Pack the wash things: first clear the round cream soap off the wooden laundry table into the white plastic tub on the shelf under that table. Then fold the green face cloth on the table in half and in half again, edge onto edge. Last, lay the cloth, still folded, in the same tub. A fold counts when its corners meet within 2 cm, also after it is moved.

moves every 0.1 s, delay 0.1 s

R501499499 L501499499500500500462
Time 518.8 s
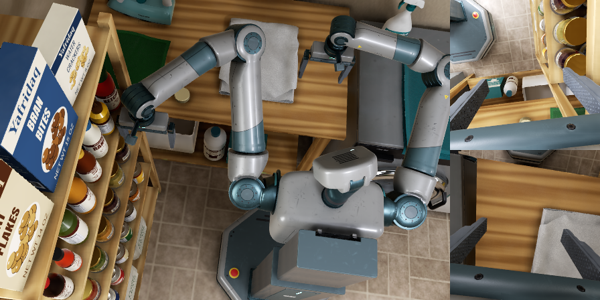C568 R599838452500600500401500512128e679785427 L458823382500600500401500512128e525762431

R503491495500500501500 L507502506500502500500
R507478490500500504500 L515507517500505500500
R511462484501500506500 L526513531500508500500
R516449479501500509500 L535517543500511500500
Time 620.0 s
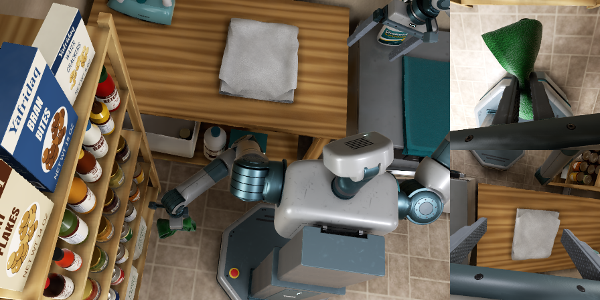C568 R613762429469595504406469511128e702743406 L476956345504599490495510599016e540893404

R500527499e499529501 L500527499e501528501
R500528499e500529501 L500528500e501528500
R500527499e500529501 L500527500e501528501
R500527498e500529501 L500528500e502528500
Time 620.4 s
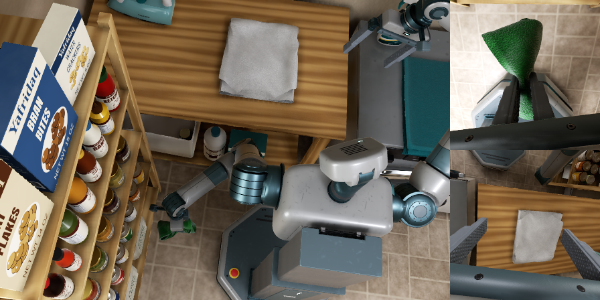C568 R613771429469595504406469511128e702752406 L476965345504599490495510599016e540902404

R501526498e500529501 L500527499e501528500
R501527498e500529501 L500527499e502528500
R500526499e499528501 L500526499e501528500
R500526499e499528501 L500526500e501528501
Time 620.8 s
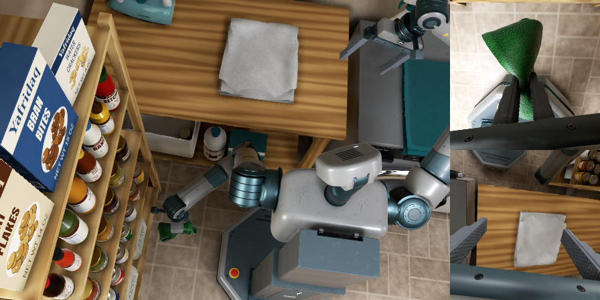C568 R613780429469595504406469511128e702761406 L476974345504599490495510599016e540911403

R500527499e499529501 L500527500e501528501
R500528499e500530501 L500528500e501528501
R500528499e500530501 L500528499e501528500
R500527499e500529500 L500527499e501528500
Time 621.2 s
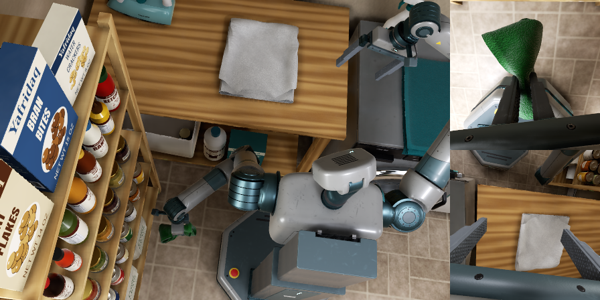C568 R613789429469595504406469511128e702770406 L476983345504599490495510599016e540919404

R501527498e500529500 L500527499e502528500
R501526498e500528500 L500526500e501528500
R501523498e499527500 L500524500e501528501
R500519499e497523500 L500519500e500525501
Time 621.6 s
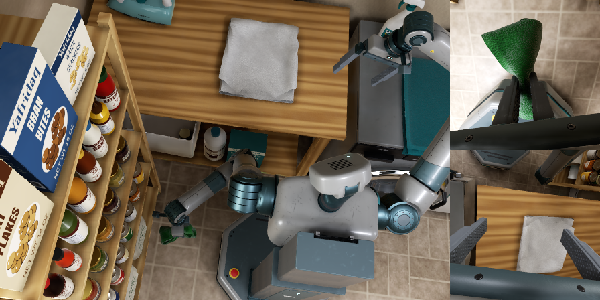C568 R613797429469595504406469511128e702779406 L476991345504599490495510599016e540928404

R500512499e497516500 L500512500501502500500e500518501
Le500510501
hold
L500501499500501500500
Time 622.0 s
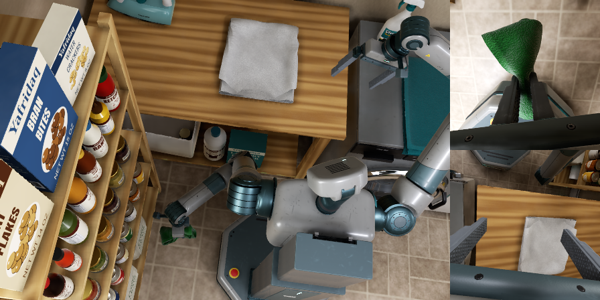C568 R613801429469595504406469511128e701784406 L476995345504599491496510599016e540935404

hold
hold
hold
hold
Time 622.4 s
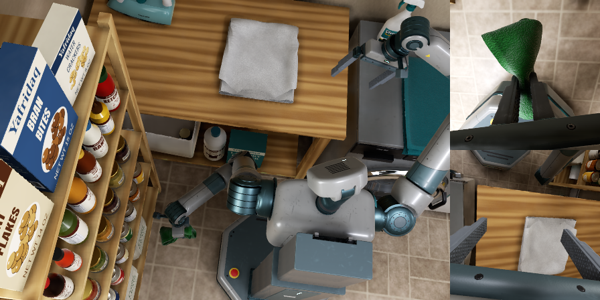C568 R613801429469595504406469511128e701785406 L476996345504599490496510599016e540935404

R500502499 L500501500
R500506499e500507501 L500505500e502506500
R500511499e500513501 L500511500e501512500
R500518499e500519501 L500518500e501519500
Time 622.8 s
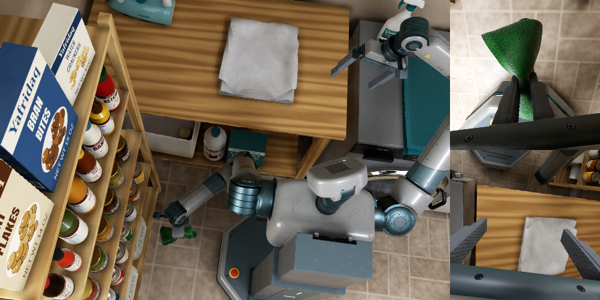C568 R613802429469595504406469511128e701785406 L476997345504599490496510599016e540935404

R500523498e500524501 L500524499e501523500
R500529498e501529502 L500529499e502526499
R500531498e502531502 L500532499e502528499
R501532499e502531502 L501532500e503528499
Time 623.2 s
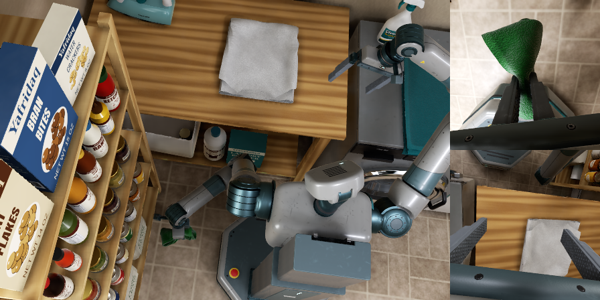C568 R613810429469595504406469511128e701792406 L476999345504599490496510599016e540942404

R500530499e501530501 L501530500e502528500
R500529499e500530501 L500528500e502528500
R500526499e499529501 L500526500e501528500
R500527499e499529501 L500527500e501528500
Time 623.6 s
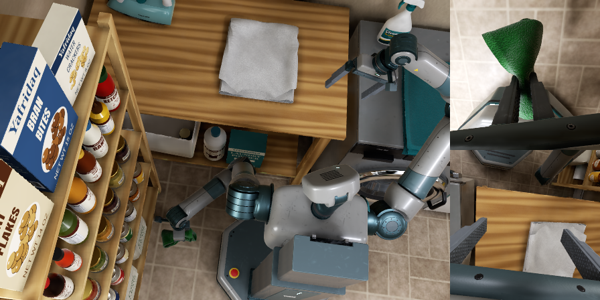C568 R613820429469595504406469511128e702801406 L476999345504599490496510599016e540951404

R500526499e499528501 L500526500e501528500
R500527499e500529501 L500528500e501528500
R500527499e500528500 L500527500e501528500
R500528499e500529501 L500528499e501528500
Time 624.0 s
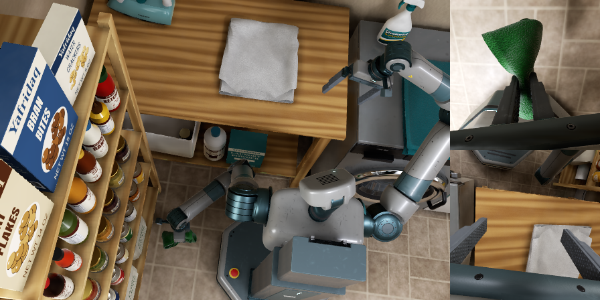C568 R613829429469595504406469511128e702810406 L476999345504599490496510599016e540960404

R501527499e500529501 L500527499e501528500
R501526499e500528501 L500526500e501528500
R501526499e500529501 L500527500e501528500
R500527499e500529501 L500527500e501528500
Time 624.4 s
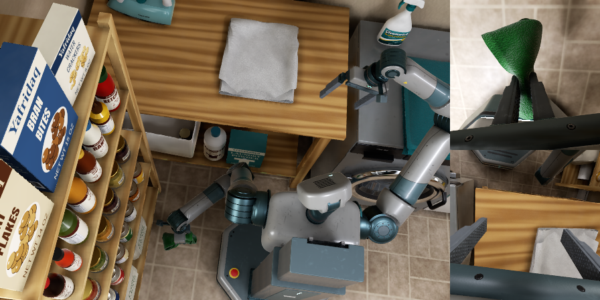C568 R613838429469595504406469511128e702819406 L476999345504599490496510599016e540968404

R500528498e500529501 L500528500e501528500
R500527499e500529501 L500527500e501528500
R500526499e499528500 L500527500e501528500
R500527499e500529501 L500528500e501529500
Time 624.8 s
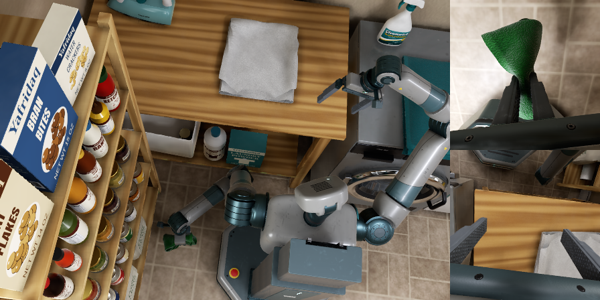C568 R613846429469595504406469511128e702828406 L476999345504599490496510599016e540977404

R500528499e500529501 L500528500e501529500
R500528499e500530501 L500528500e501529500
R500527499e500529500 L500527499e501529500
R500524499e498527500 L500524499e500529500
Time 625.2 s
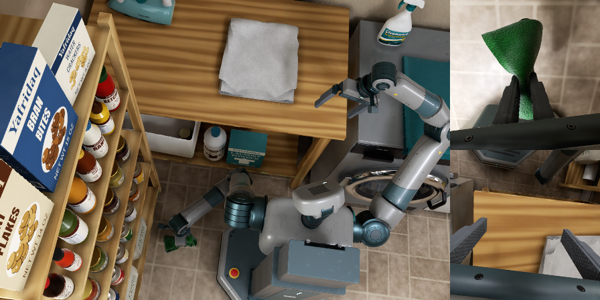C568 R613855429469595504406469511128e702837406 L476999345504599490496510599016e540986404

R500519499e498523499 L500519500e499526501
R500513499e498517500 L500512500e499519501
L500506500e500510500
Le501504500
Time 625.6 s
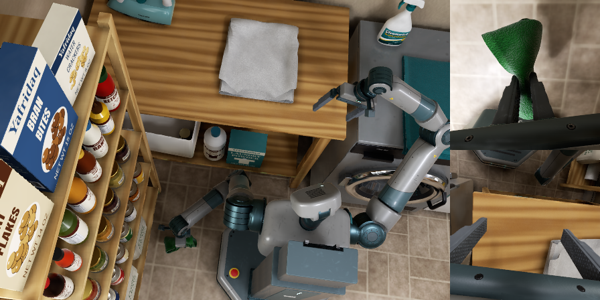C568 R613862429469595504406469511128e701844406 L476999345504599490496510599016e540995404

hold
hold
hold
hold
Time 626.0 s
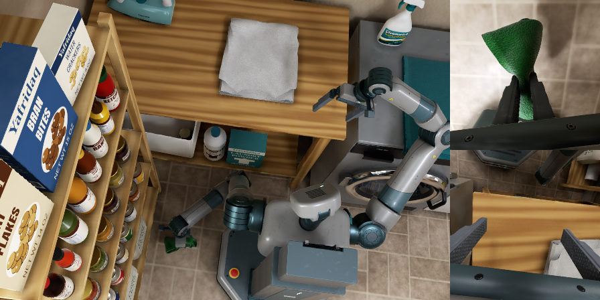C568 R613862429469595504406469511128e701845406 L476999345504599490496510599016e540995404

L501494514501503499500
L502486529502505498500
L503477547502508498500
L503471558503509497500
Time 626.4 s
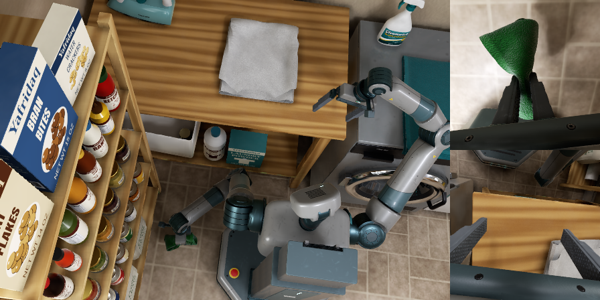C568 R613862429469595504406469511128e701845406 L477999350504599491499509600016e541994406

L503467566503510497500
L503465569504510498500e510455549
L502464569504510498500e509450550
L500463568505510499500e510450546
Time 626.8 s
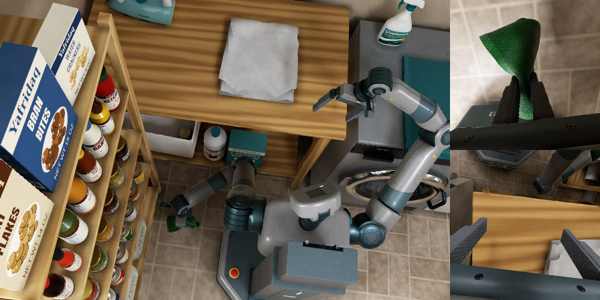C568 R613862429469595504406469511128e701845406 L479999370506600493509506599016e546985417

L499462567505510499500e510447544
L498461567505510501500e511441543
L496459567505509502500
L494458566506509503500
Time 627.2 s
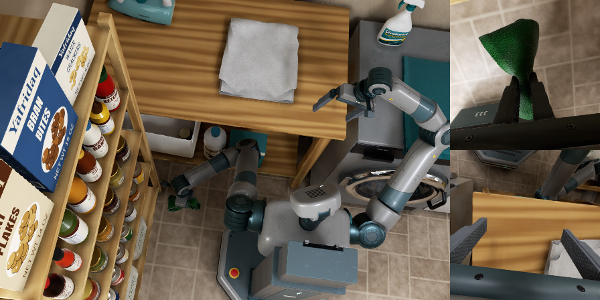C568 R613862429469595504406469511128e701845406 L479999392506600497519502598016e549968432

L492456564506508504500
L490455563507507505500
L487453562508506507500
L483451560508505509500
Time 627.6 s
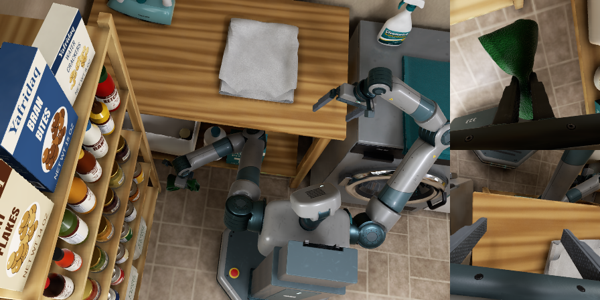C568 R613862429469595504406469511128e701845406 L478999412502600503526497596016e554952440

L479448557509504511500
L475445553511503513500
L469443546512501516500
L465442538514498519500e510471507
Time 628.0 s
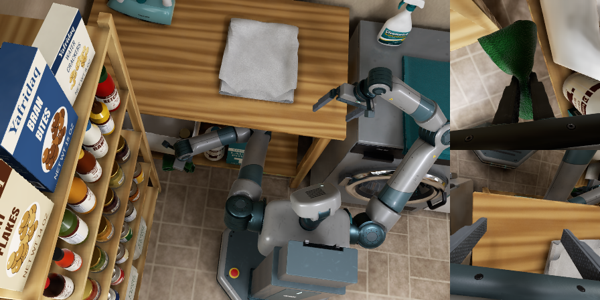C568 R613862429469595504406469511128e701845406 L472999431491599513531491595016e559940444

L462444529514496520500e508478505
L460446521515495521500
L459449516516494520500
L459452514517493520500
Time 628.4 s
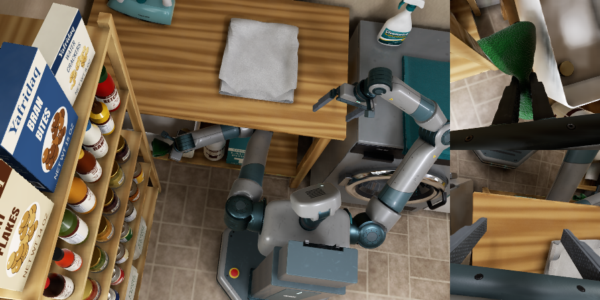C568 R613862429469595504406469511128e701845406 L460985441470592527529482594016e561932446

L459454516518492519500
L460457519518492518500
L461462526520492515500
L463470534521493512500e497502501
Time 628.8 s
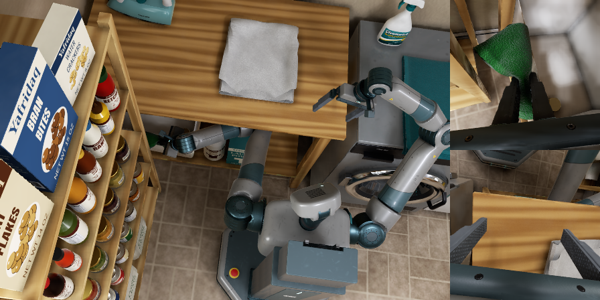C568 R613862429469595504406469511128e701845406 L448970447451578540526470592016e560931447

L470487546522493506500e497502500
L479505557521494499500e498501500
L490525562517496492500e498499501
L498539562513498487500
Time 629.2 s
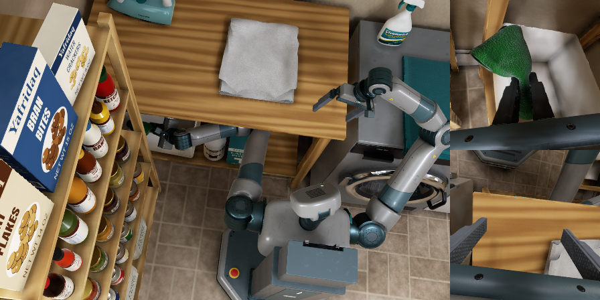C568 R613862429469595504406469511128e701845406 L439967462444565551521451585016e558931447

L503548560508501484500
L505552558505502483500
L505555556502504483500
L504556554501504483500e470500504
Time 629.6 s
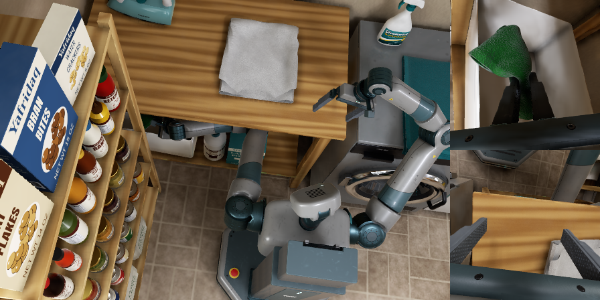C568 R613862429469595504406469511128e701845406 L440982481455569557513442581016e555931448

L503557553499505483500e464503503
L502557552498506483500e458504502
L501558551497507483500
L500558549496508483500
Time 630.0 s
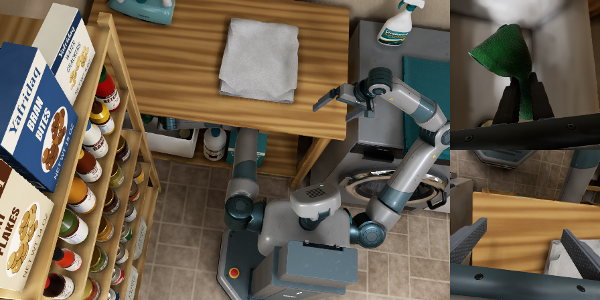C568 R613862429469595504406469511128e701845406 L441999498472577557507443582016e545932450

L500558547496508484500
L500556546496508485500
L500551542496508486500
L499544535497507488500
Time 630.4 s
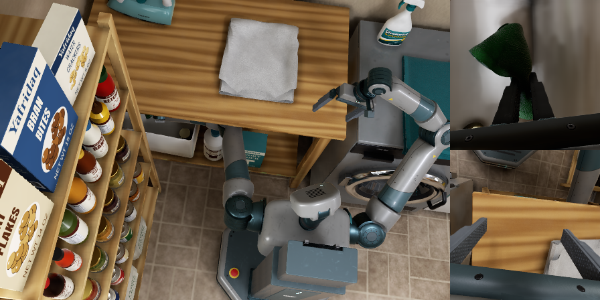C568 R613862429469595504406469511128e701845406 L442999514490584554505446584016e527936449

R501499498 L500529523498505492500
L500515511
L501504504500501498500
hold
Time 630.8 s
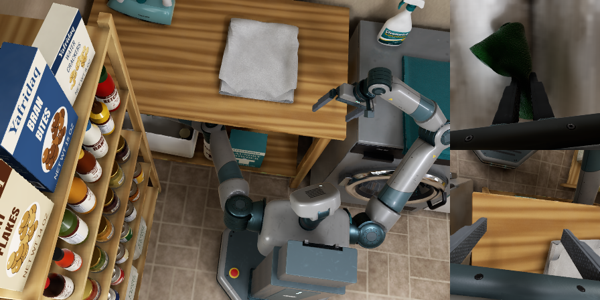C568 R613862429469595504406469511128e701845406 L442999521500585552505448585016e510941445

hold
hold
hold
L500498499499499500500
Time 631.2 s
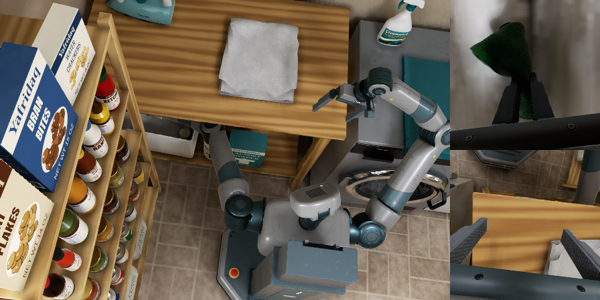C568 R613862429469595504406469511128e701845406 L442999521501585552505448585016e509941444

hold
hold
L501498499500499499500
hold
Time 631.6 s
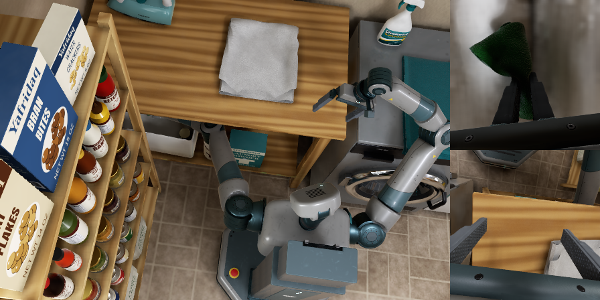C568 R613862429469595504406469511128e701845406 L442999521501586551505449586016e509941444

hold
hold
hold
L500506488496500500500
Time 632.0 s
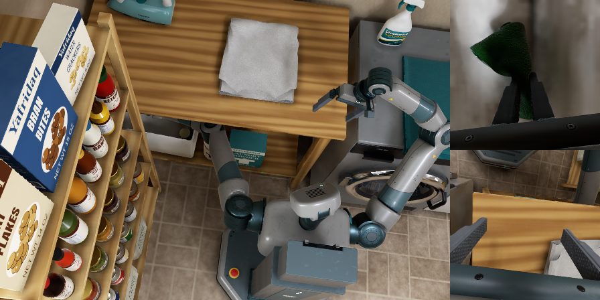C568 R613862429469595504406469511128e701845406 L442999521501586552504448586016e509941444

L500513476491500499500
L500522462486500499500
L500526454483500498500
L500525451482500499500
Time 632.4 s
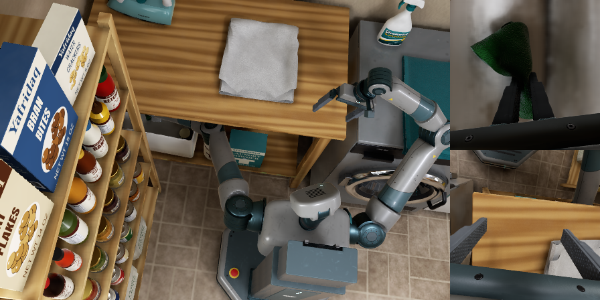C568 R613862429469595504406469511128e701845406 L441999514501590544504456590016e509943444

L500522453483500499500
L500516460485500500500
L501512469488500500500
L501507480
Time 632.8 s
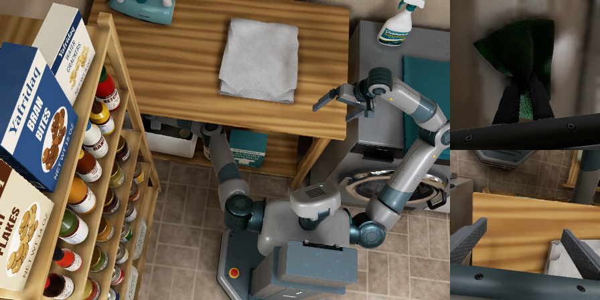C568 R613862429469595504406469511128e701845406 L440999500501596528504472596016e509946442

hold
L500499495498500500500
hold
hold
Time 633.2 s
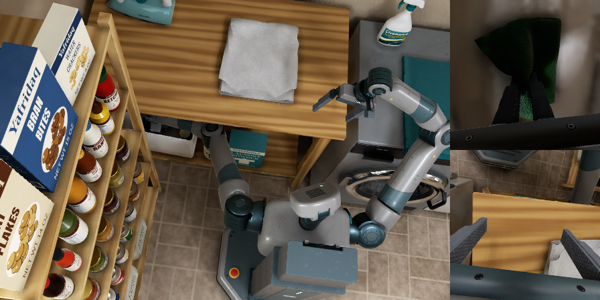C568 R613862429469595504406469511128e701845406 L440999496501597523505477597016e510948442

L500498500499500500500
hold
hold
hold
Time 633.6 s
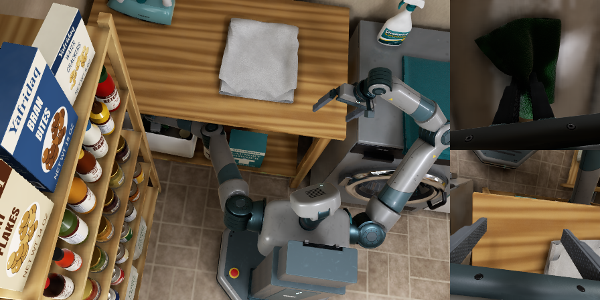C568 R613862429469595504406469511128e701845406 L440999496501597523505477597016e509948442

L501498499
hold
L501498499500500500540
L501498499500500500540
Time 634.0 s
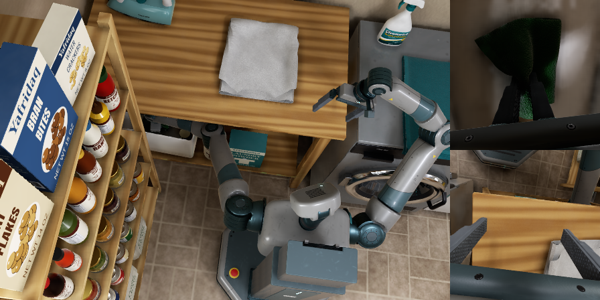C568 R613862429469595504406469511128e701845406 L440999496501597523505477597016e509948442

L501499499500500500540
L500499500500500500540
L500499500500500501540
L500498500500500501519
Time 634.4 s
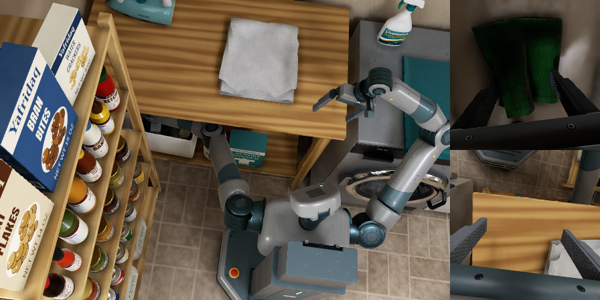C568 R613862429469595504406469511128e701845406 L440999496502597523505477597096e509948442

hold
L500498499500500500500
L500498499
hold
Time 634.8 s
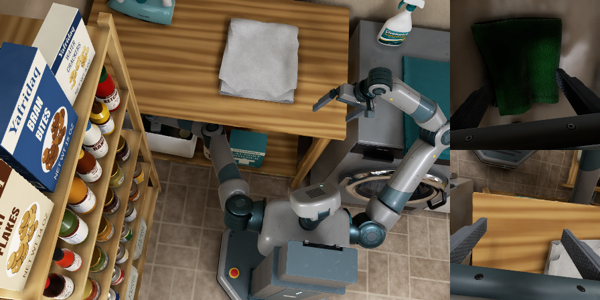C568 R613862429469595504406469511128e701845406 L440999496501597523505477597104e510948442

L501493500
L501483502
L501471504
L501460505
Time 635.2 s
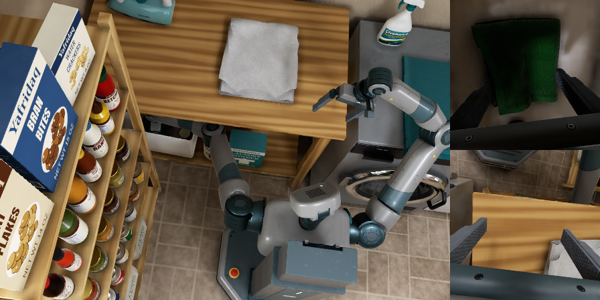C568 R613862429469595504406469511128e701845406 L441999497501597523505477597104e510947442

L501454506
L501450506
L500452506
L501456505
